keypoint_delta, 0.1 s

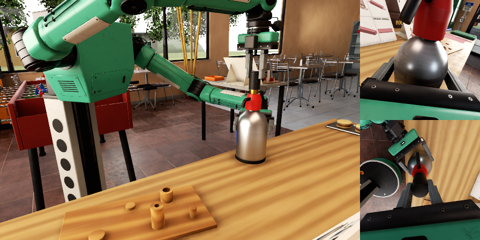R 231 85 729, -1 100 0, 68 0 -73, 32. L 229 264 727, -39 14 -91, -92 -1 40, 99. Camera 370, -1 29 96, 100 4 0

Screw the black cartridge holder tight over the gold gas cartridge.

R501499499522500475478500522 L500501500509500497491500505
